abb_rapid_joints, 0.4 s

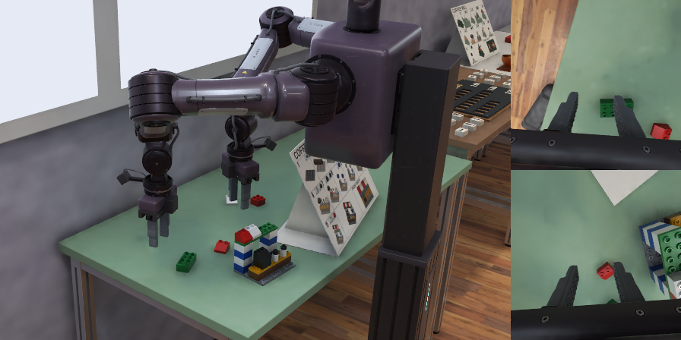R joints 93 13 -116 111 -65 -6 -54, 346 -17 123, 0 0 -100, -86 50 0, 45. L joints 93 41 -122 101 -60 -4 -26, 448 206 94, 0 0 -100, 10 -100 0, 45. Torso joints 800. Base. Camera -377 1435 917, 39 -83 -40, -90 -44 4
T_ROB_R: MoveAbsJ [93.4,13.3,-116.1,110.8,-64.9,-5.9,-54.2], vmax, fine, tool0;
T_ROB_R: g_MoveTo 44.9;
T_ROB_L: MoveAbsJ [93.3,41.2,-122.2,101.2,-59.9,-3.5,-26.0], vmax, fine, tool0;
T_ROB_L: g_MoveTo 44.9;
Set_torso [799.8];
Set_base [0.0,0.0,0.0];

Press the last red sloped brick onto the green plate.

T_ROB_R: MoveAbsJ [91.7,26.0,-121.6,106.6,-59.6,-7.1,-61.9], vmax, fine, tool0;
T_ROB_L: MoveAbsJ [87.4,29.9,-120.7,103.8,-59.2,-9.8,-12.5], vmax, fine, tool0;
